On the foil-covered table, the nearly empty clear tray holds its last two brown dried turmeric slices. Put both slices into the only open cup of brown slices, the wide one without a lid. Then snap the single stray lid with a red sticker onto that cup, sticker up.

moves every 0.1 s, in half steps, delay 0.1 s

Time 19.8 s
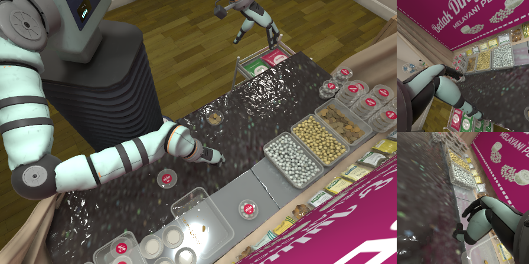C561 R510675313501600502599499485008t514524590i515554592m506536562e421611286 L540615382500600500402500519081t513510603i518411604m503411605e494608448

R485492398501494498500
R485494398500494500500
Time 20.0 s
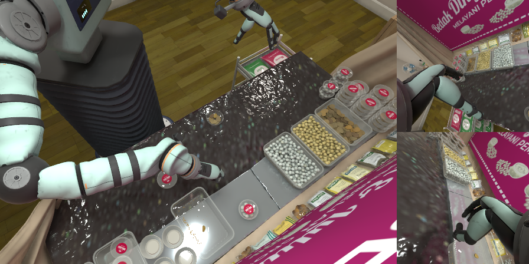C561 R509674302502600502599499487008t514524590i515554592m506536562e418606283 L540615382500600500402500519081t513510603i518411604m503411605e494608448

R486496396500496500500
R487504399501496498500
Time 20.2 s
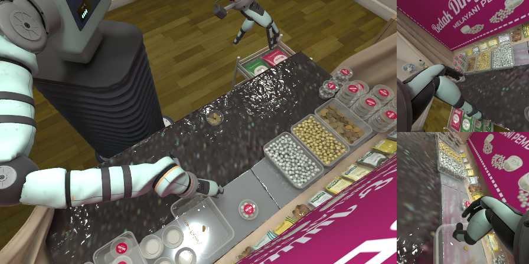C561 R507674290502600503599499489008t514524590i515554592m506536562e416602281 L540615382500600500402500519081t513510603i518411604m503411605e494608448

R489512409499494497500
R490522440498496499500
